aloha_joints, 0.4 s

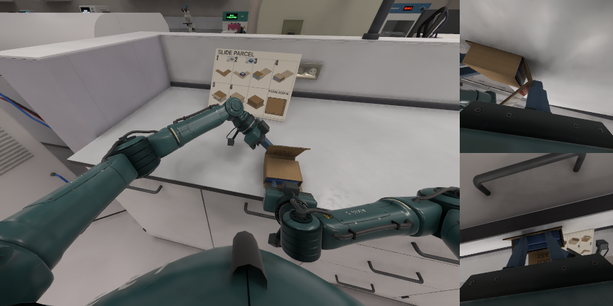R joints 62 36 -96 141 1 -111 100, 393 -126 917, 84 -11 -53, 13 99 0, 36. L joints 72 6 -70 57 108 -69 -56, 527 -116 939, -18 -74 -65, 98 -16 -10, 0. Torso joints 368. Base. Camera 111 7 1302, 73 6 -68, 8 -100 0
[1.260, 0.109, -1.215, 1.000, 1.892, -1.208, -0.976, 0.00, 1.090, 0.636, -1.684, 2.465, 0.024, -1.933, 1.741, 0.33, 0.368, 0.000, 0.000, 0.000]

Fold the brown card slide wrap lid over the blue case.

[1.257, 0.154, -1.240, 1.109, 1.858, -1.139, -0.964, 0.00, 1.084, 0.644, -1.681, 2.451, 0.041, -1.914, 1.745, 0.33, 0.367, 0.000, 0.000, 0.000]
